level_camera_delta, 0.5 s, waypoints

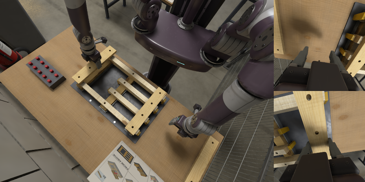R -198 647 413, -1 100 1, -77 -1 64, 57. L 253 640 48, -1 100 0, -77 -1 63, 74. Base. Camera 768, 7 93 35, 100 -7 0

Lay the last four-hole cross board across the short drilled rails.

R613495396500498499490 L622503419499500499500 B500500500
